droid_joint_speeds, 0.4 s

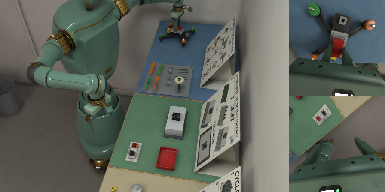R joints 121 57 -105 75 -120 119 157, 539 -435 1067, 0 0 -100, 0 -100 0, 110. L joints 135 116 -116 109 124 -128 50, 273 585 943, 0 0 -100, 16 -99 0, 30. Torso joints 295. Base. Camera 1234 -983 2006, -46 56 -68, 80 60 -4

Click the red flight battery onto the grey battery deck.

[0.00, 0.00, 0.00, 0.00, 0.00, 0.00, 0.00, 0.00, 0.06, 0.03, -0.07, -0.01, -0.04, 0.00, -0.02, 1.00, 0.000, 0.000, 0.000, 0.000]
